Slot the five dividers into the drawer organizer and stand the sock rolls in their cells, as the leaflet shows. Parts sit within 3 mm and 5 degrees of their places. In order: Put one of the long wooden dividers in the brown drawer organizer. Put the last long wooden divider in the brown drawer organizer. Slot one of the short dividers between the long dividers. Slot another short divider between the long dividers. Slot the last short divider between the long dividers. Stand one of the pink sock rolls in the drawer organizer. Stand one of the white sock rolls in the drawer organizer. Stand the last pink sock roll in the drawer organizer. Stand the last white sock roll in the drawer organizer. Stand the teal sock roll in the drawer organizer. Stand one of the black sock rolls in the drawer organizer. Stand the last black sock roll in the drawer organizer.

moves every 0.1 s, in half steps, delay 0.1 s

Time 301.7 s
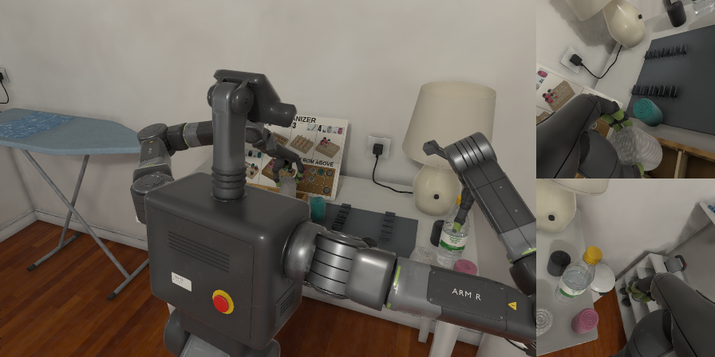C528 R612626425499600500588501548096t515488623i521606624m504606625r487607622l472604602e602614344 L508643509500600500407500462045t515484624i524425626m506424626r490457556l478458551e410608511

L440500561
L442502563e447500480
L444504562
L446506560
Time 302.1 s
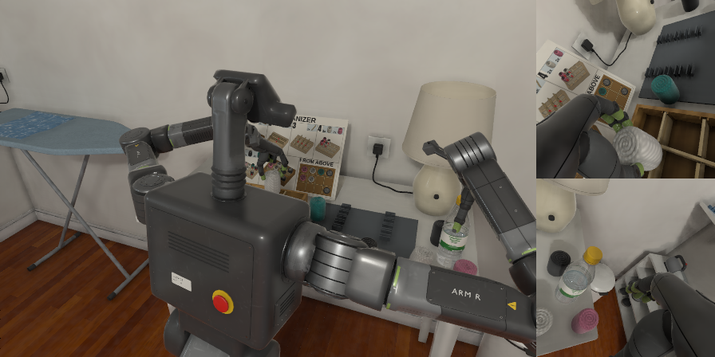C528 R612626425499600500588501548096t515488623i521606624m504606625r487607622l472604602e602615344 L496644522500600500408500462045t515484624i524425626m506424626r490457556l478458551e397610507

L446508558
L450512554
L451516546
L459518533
